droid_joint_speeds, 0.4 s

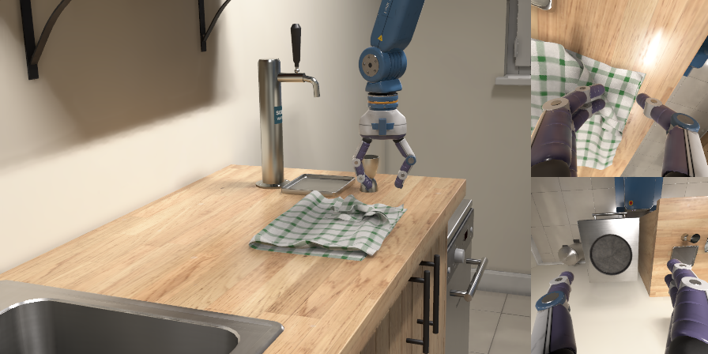R joints 164 1 84 -1 -79 -90, 532 -234 1334, 0 0 -100, 0 100 0, 126, tips 0 -75 146, 12 74 147, -12 74 147. L joints 137 22 117 -43 -23 41, 462 300 976, 0 0 -100, -97 -26 0, 43, tips 0 32 145, 12 -28 146, -12 -28 146. Torso joints 838. Camera 76 1709 1340, 40 -88 -23, -91 -41 -4

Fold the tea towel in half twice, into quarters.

[0.00, 0.00, 0.00, 0.00, 0.00, 0.00, 0.00, 0.000, 0.000, 0.000, 0.000, 0.000, 0.000, 0.000, 0.000, 0.000, -0.01, 0.08, -0.08, 0.02, -0.07, 0.03, 0.60, 0.000, 0.007, 0.002, 0.000, -0.010, 0.000, 0.000, -0.009, 0.001, 0.000]
